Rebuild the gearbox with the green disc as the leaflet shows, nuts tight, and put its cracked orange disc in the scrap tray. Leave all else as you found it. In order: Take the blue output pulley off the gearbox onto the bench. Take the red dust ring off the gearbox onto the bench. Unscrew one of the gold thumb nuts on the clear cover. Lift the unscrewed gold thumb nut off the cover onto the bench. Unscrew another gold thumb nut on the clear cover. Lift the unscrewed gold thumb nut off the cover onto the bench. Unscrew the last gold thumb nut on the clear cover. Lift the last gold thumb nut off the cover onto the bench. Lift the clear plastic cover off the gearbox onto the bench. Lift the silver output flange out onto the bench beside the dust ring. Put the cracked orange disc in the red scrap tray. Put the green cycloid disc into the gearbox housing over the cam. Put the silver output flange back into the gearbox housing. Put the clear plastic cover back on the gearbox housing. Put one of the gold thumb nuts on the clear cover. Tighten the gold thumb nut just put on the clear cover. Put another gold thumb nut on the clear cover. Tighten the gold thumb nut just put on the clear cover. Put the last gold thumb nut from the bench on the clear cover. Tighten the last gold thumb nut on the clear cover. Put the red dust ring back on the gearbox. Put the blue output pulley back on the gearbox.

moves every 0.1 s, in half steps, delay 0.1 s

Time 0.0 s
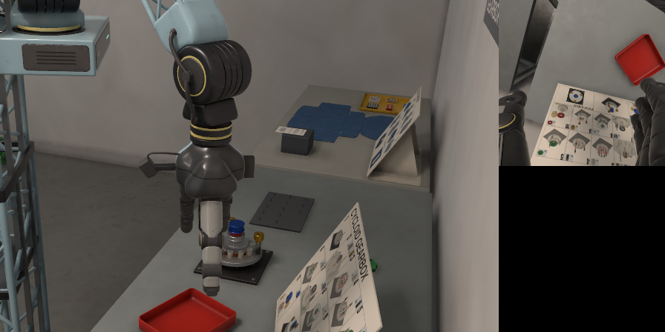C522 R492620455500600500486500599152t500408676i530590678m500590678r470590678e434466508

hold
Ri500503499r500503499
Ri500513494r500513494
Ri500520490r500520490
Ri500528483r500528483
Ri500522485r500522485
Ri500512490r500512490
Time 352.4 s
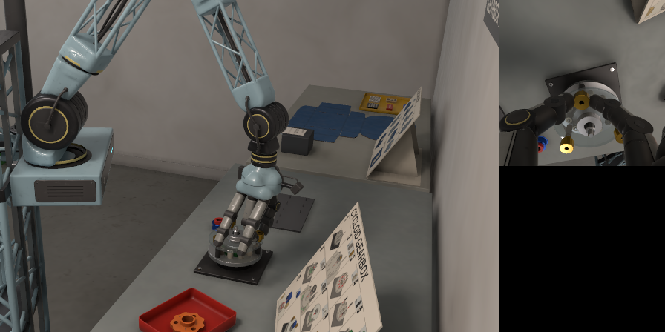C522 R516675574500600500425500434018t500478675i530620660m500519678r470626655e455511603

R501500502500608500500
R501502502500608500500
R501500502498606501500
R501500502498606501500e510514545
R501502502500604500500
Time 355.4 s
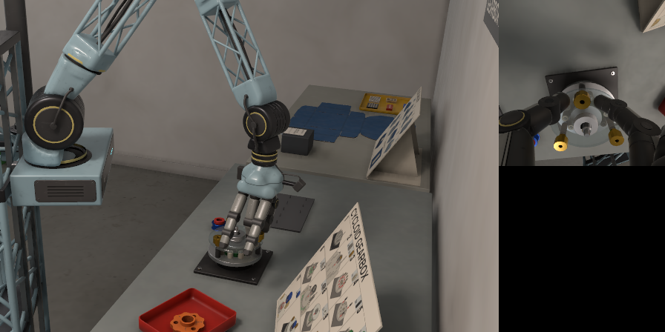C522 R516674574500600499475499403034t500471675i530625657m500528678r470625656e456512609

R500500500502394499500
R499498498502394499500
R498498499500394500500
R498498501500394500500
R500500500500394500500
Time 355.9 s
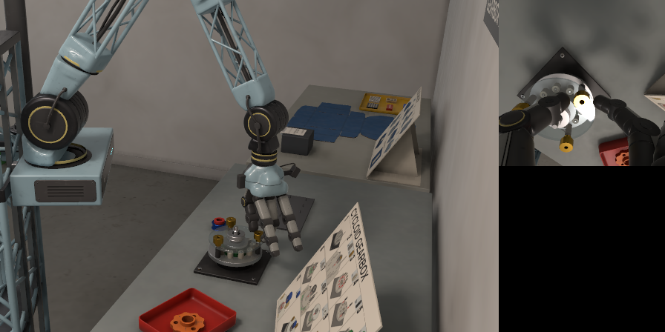C522 R516674574500600499563500423033t500471675i530625657m500527678r470625656e453510598

R499500498501394502500
R499500498501394502500
R500500500502394499500
R500500500502394499500
R499500498502394499500
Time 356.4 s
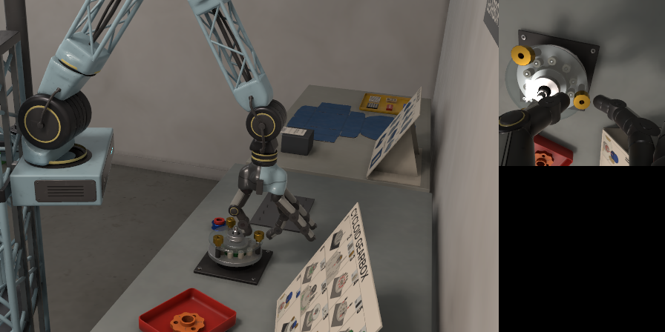C522 R516674574500600500600500506033t500471675i530625657m500527678r470625656e451510587

R500500500500394500500
R500500500500394500500
R500500500500394500500
R499500498500392500500
R499500498500392500500
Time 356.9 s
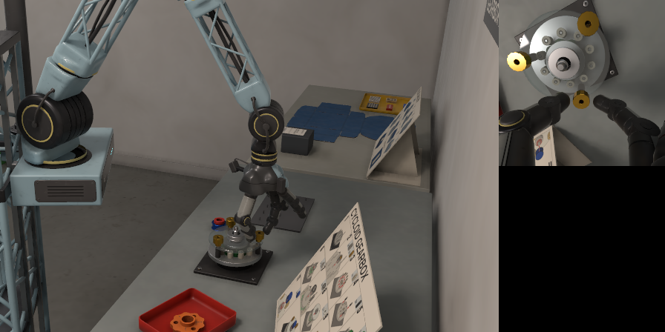C522 R516674574500600499545501589033t500471675i530625657m500527678r470625656e449510577

R500500500501394502500
R500500500501394502500
R502500499502394499500
R500500500502394499500
R500500500500394500500
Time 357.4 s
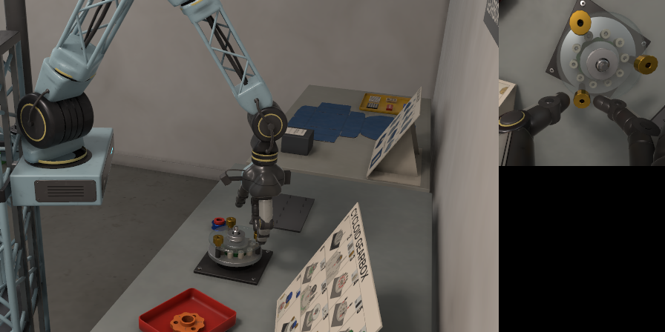C522 R516674574500600500463500593033t500471675i530625657m500527678r470625656e447512565

R500500500500394500500
R500500500500394500500
R499500498500394500500
R500502500500394500500
R501502502502396499500
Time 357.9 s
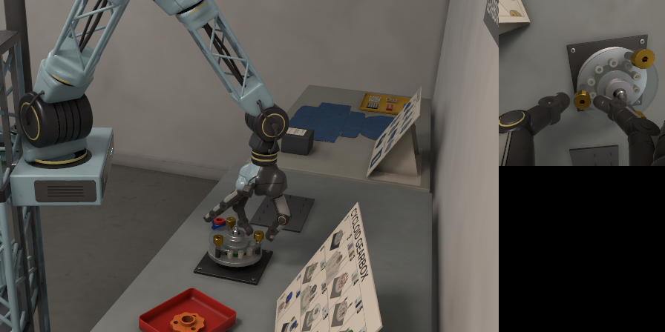C522 R516674574500600499401500516033t500471675i530625657m500527678r470625656e445516553

R500502500502412501500
R500502500500434500500
R500502500500446500500
R499502502500450500500e492526450
R499500498500466500500e492528448
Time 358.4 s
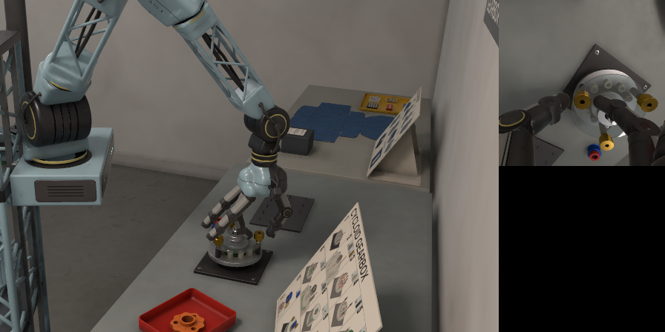C522 R516675574500600500407499464033t500471675i530625657m500527678r470625656e444521541

R499500498500486500500
hold
R501500502500500500500
hold
hold
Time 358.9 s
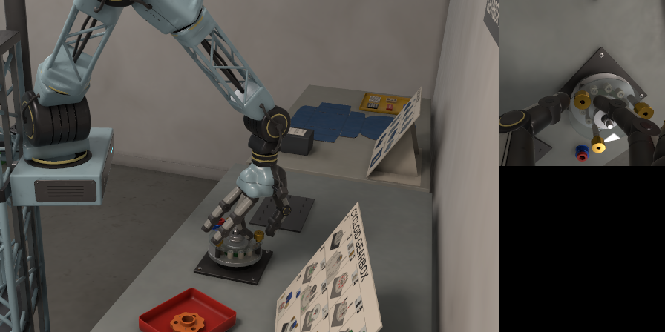C522 R516675574500600500410499457033t500471675i530625657m500527678r470625656e443523538

Rt500509500i500502498m500495501r500501499
hold
Rm500495501
Rm500494500
Rt500504501m500493500
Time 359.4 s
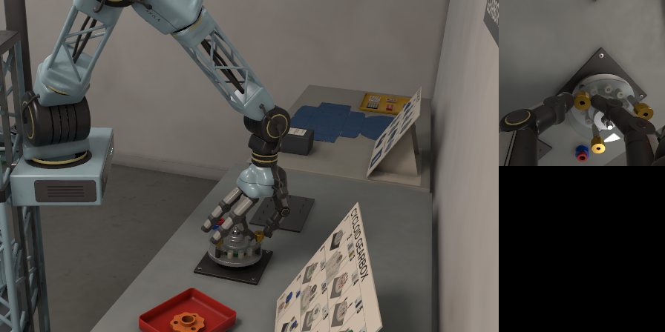C522 R516675574500600500409500458020t500478676i530626655m500521680r470626656e443523538

Rt500506500m500493499
Rt500507500m500492499
Rt500508499m500490498
Rt500509498m500489497
Rt500509496
Rt500509494
R498502501
hold
R498500501500522500500
R500500500500560500500
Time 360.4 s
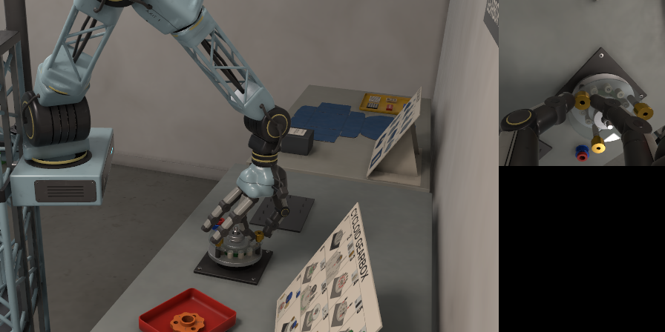C522 R516675574499600500409499458019t500478675i530627655m500520680r470626656e443523538

R500500500500590500500
R500500500499604498500
R500500500499608498500
R501500502499608498500
R500500500500606500500
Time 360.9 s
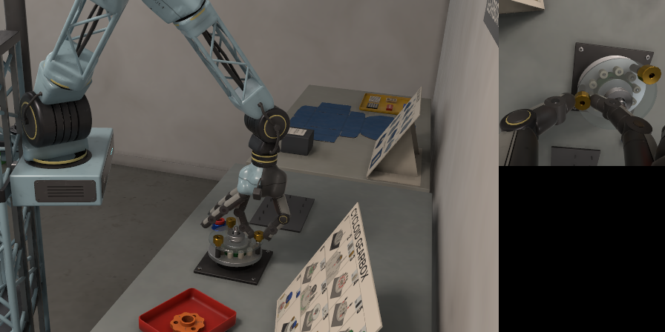C522 R516675574500600500408500538019t500479675i530627655m500521680r470626656e445517552

R500500500500606500500
R500500500500606500500
R500500500498606501500
R500500500498606501500
R501500502498606499500
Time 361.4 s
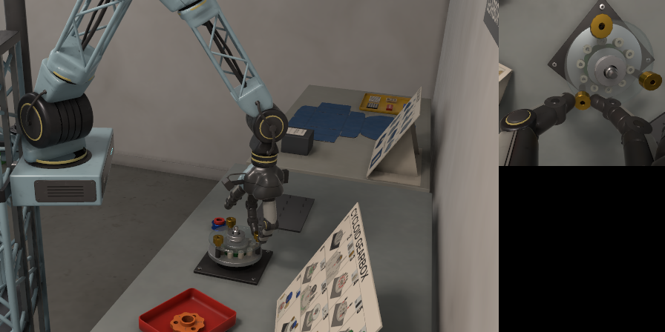C522 R516675574499600500476500597019t500479675i530627655m500521680r470626656e448513564

R500500500499608498500
R500500500500608500500
R502500499498606501500
R502500499498606501500
R500500500498606501500
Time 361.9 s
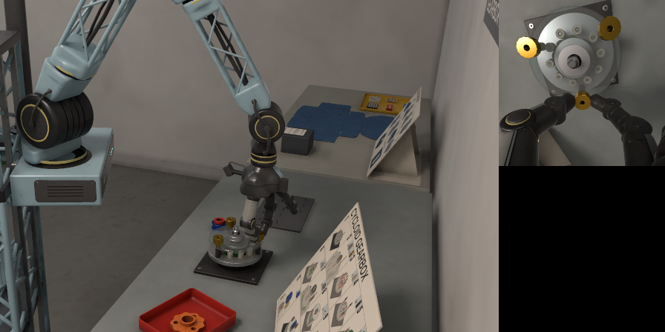C522 R515675574500600500572500570019t500479675i530627655m500521680r470626656e450511576

R500500500500606500500
R502500499498606501500
R500500500498608501500
R500500500498608501500
R500500500500606500500
